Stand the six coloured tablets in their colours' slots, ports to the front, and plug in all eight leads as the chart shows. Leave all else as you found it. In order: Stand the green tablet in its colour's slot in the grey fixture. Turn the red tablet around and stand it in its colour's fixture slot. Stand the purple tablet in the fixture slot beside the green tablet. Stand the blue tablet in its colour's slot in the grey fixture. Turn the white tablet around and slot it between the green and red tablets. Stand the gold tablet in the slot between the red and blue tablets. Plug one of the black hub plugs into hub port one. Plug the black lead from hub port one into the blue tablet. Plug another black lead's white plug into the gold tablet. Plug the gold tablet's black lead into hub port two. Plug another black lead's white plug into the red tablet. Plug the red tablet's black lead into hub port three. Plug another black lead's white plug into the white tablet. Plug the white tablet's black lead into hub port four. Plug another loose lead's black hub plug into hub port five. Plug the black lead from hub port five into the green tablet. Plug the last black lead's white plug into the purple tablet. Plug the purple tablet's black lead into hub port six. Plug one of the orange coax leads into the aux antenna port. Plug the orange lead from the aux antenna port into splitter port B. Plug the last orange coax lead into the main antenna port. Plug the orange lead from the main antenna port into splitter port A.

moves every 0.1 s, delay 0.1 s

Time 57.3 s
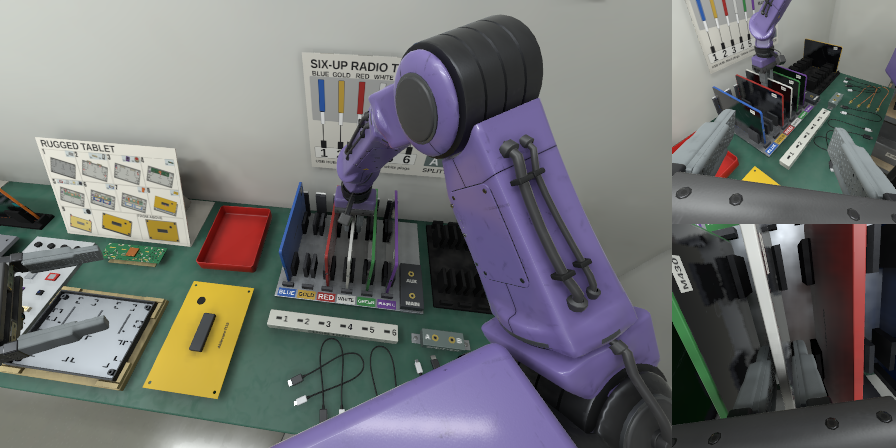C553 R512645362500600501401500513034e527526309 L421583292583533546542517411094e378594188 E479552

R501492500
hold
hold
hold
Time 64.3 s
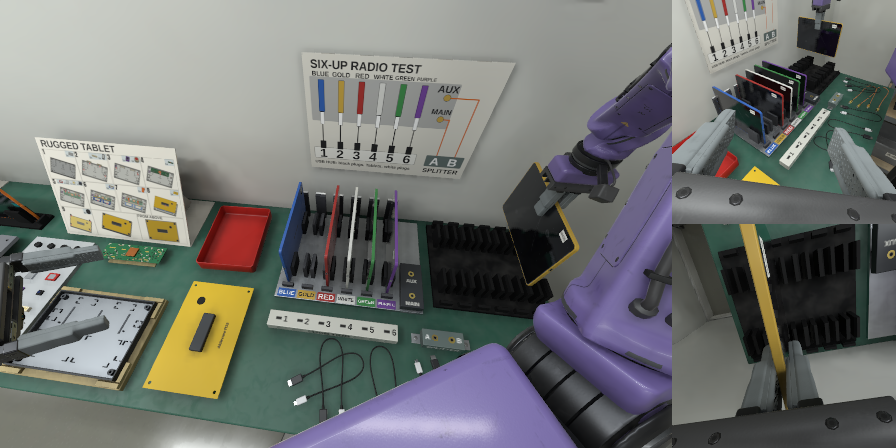C553 R612610348500600500401500514012e566508296 L421583292583533546542517411094e377594188 E479552

R419470509
R419473509
R418477509
R417481508e455501480
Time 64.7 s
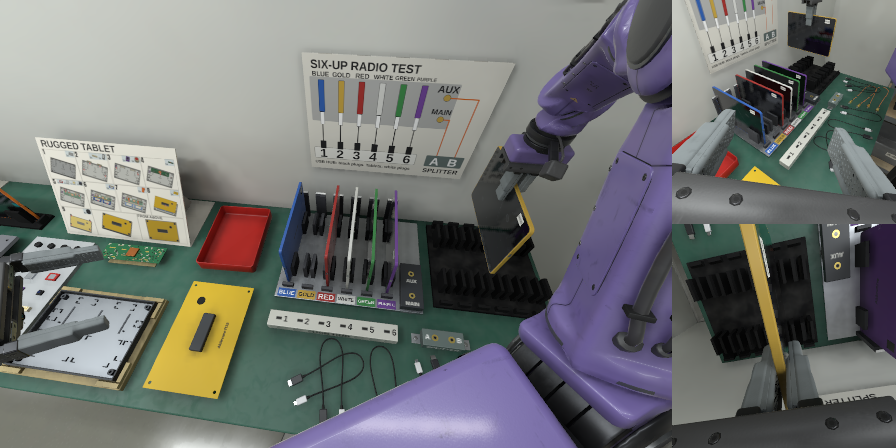C553 R587601351500600500401500514012e549504289 L421583292583533546542517411094e377594188 E479552

R416485508e461502481
R414488509e465504484
R413490509
R414492509e478504490
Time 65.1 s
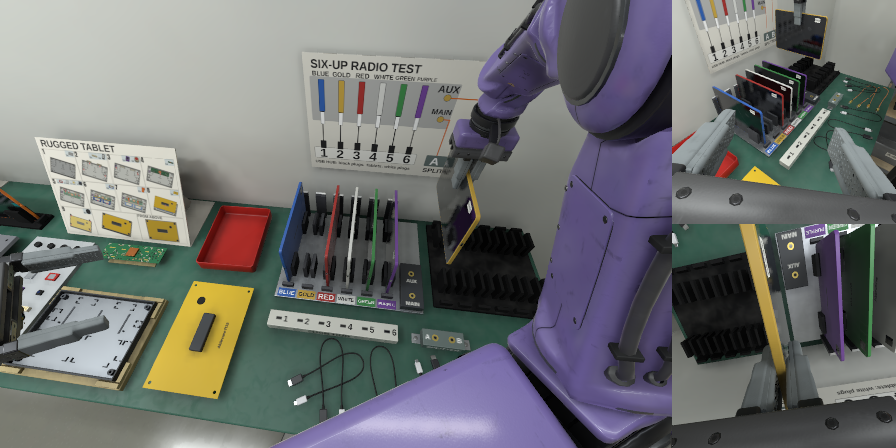C553 R562596354501600500401501514012e537505283 L421583292583533546542517411094e378594188 E479552

R414495509e488503495
R414496509e500501502
R414497510e505501510
R415499511e503504517
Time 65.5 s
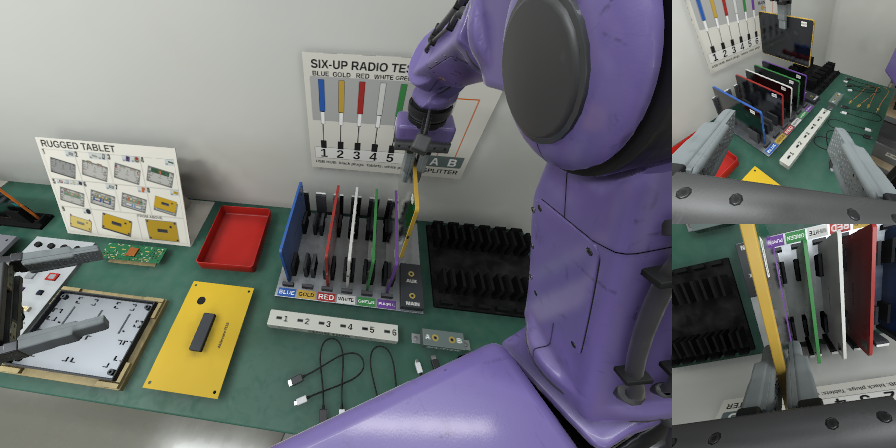C553 R536595357501600500401501514012e531506281 L421583292583533546542517411094e378594188 E479552

R415502512e498509523
R415510511e493515528
R416519510e487521532
R423534508e485526536
